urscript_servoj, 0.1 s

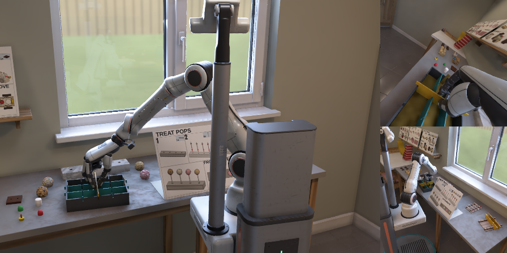R joints -44 29 103 54 39 -109, 419 532 71, -1 10 -99, -3 99 10, 0, tips 21 57 176, 34 76 178, 9 76 177, -15 61 79, -31 59 72. Torso joints 481. Base. Camera -1197 548 832, 92 -24 -30, -25 -97 2
servoj([-0.7686, 0.4991, 1.8016, 0.9484, 0.6886, -1.9030])
rq_move(255)
set_thumb([0.021, 0.057, 0.176])
set_index([0.034, 0.076, 0.178])
set_middle([0.009, 0.076, 0.177])
set_ring([-0.015, 0.061, 0.079])
set_little([-0.031, 0.059, 0.072])
set_torso([0.481])
set_base([0.000, 0.000, 0.0000])

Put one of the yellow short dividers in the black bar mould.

servoj([-0.7682, 0.4991, 1.8036, 0.9508, 0.6886, -1.9055])
set_thumb([0.022, 0.072, 0.171])
set_index([0.032, 0.069, 0.176])
set_middle([0.009, 0.070, 0.174])
